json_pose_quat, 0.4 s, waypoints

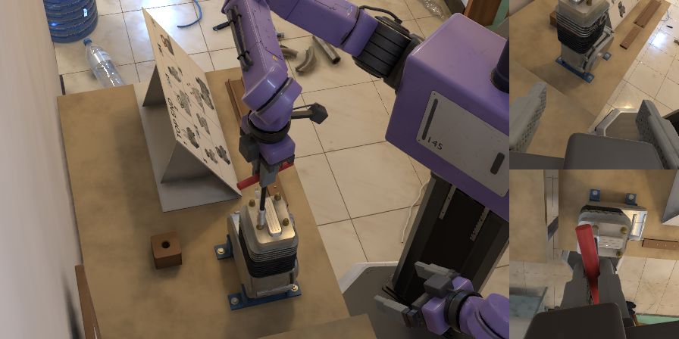R 438 -226 469, 0 0 -100, -29 -96 0, 13. L 395 63 365, -10 -80 -59, -99 13 0, 94. Base. Camera 1100 268 1592, -47 -37 -80, -66 75 5
{"right": {"position": [0.438, -0.226, 0.469], "rotation": [0.000, -0.989, 0.148, -0.002], "gripper": 0.013}, "left": {"position": [0.395, 0.063, 0.365], "rotation": [0.339, 0.588, -0.670, 0.299], "gripper": 0.094}, "base": [0.000, 0.000, 0.000]}

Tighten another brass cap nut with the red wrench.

{"right": {"position": [0.438, -0.226, 0.464], "rotation": [-0.001, -0.999, 0.040, -0.001], "gripper": 0.011}}
